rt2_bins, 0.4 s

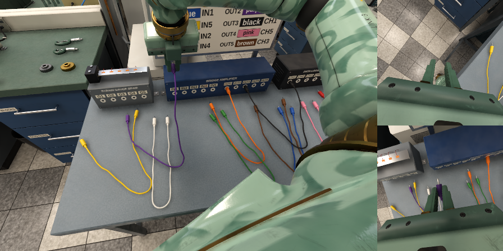R 490 -232 215, 31 -15 -94, -44 -90 0, 12. L 466 317 152, 33 0 -94, 1 -100 0, 23. Base. Head -35 53. Camera 140 -42 473, 49 -34 -80, -57 -82 0

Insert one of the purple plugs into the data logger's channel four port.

0 83 74 120 128 128 128 255 128 128 128 128 128 128 202 128 128 128 128 128
